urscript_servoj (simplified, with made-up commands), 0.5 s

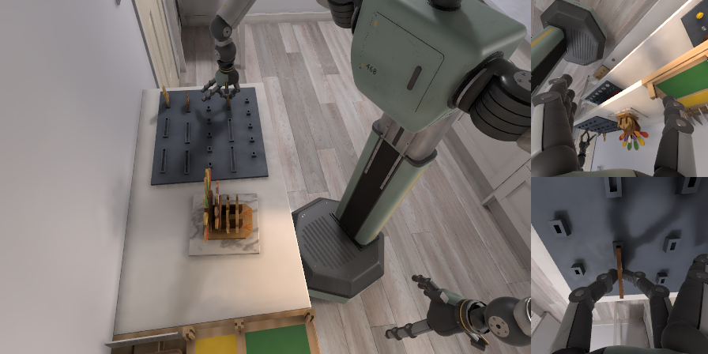R joints 58 94 -97 104 -56 -14 124, 276 -587 60, -6 -13 -99, 90 -43 0, 2, tips 0 -10 147, 23 101 130, 0 10 146, -23 103 128. L joints 92 102 -108 120 -63 13 -58, 333 410 184, 10 -41 -91, 97 24 0, 126, tips 0 76 145, 23 -74 147, 0 -74 147, -23 -74 147. Torso joints 837. Base. Camera 740 371 954, -34 -48 -81, -84 53 4
right: servoj([1.0209, 1.6378, -1.6952, 1.8173, -0.9792, -0.2383, 2.1609])
right: rq_move(252)
right: set_thumb([0.000, -0.010, 0.147])
right: set_index([0.023, 0.101, 0.130])
right: set_middle([0.000, 0.010, 0.146])
right: set_ring([-0.023, 0.103, 0.128])
left: servoj([1.6020, 1.7798, -1.8787, 2.0961, -1.1037, 0.2331, -1.0171])
left: rq_move(0)
left: set_thumb([0.000, 0.076, 0.145])
left: set_index([0.023, -0.074, 0.147])
left: set_middle([0.000, -0.074, 0.147])
left: set_ring([-0.023, -0.074, 0.147])
set_torso([0.837])
set_base([0.000, 0.000, 0.0000])

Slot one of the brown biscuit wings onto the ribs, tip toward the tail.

right: servoj([1.0263, 1.6461, -1.6847, 1.8227, -0.9943, -0.2348, 2.1600])
right: rq_move(255)
right: set_thumb([0.000, -0.005, 0.145])
right: set_index([0.023, 0.103, 0.129])
right: set_middle([0.000, 0.002, 0.143])
set_base([0.000, 0.000, -0.0001])
